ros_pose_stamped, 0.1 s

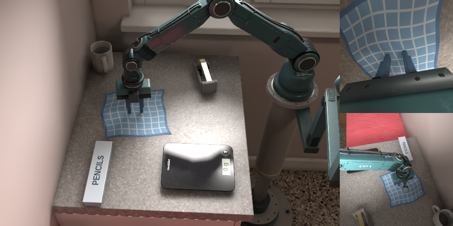R 541 100 883, 0 0 -100, -99 -14 -1, 30. Camera 371 1035 1909, 4 -67 -74, -100 -5 0
pose: {position: {x: 0.5408, y: 0.1002, z: 0.8835}, orientation: {x: -0.754, y: 0.657, z: -0.001, w: 0.003}}
gripper: {position: 0.0300}

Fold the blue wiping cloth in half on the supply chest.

pose: {position: {x: 0.5574, y: 0.1071, z: 0.9125}, orientation: {x: -0.754, y: 0.657, z: 0.000, w: 0.003}}
